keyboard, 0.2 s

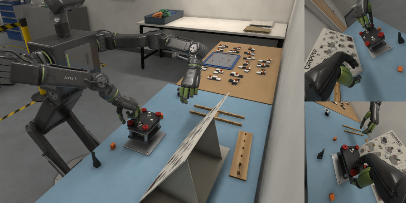R -105 538 788, 0 100 0, 96 0 27, 30, tips 15 24 125, 24 69 125, 6 69 125, -10 40 66, -22 40 59. L 146 511 915, 0 100 0, 40 0 92, 29, tips 15 -25 124, 23 -69 125, 7 -70 126, -10 -40 66, -22 -39 60. Base. Camera 673, -1 50 87, 100 2 0

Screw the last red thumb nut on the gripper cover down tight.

R> d1 q13 x1 L> x1
